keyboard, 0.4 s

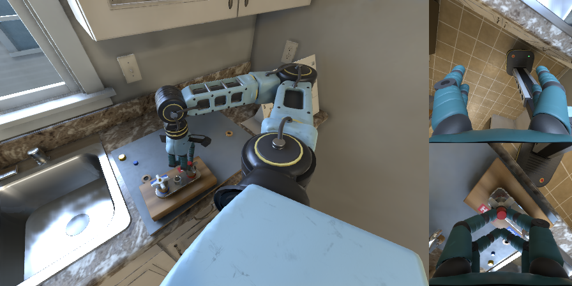R -99 438 323, 0 100 0, -18 0 -98, 9, tips 19 -11 128, 19 15 131, -19 5 127, -19 -5 127. L -412 236 -230, 0 100 0, 45 0 89, 112, tips 19 66 131, 19 -66 131, -19 -66 131, -19 66 131. Base. Head -63 47. Camera 565, 0 73 68, 100 0 0

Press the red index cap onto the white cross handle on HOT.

R> r5 w1 z2 thumb 0 -27 14 index 0 45 31 middle 0 32 23 ring 0 -32 23
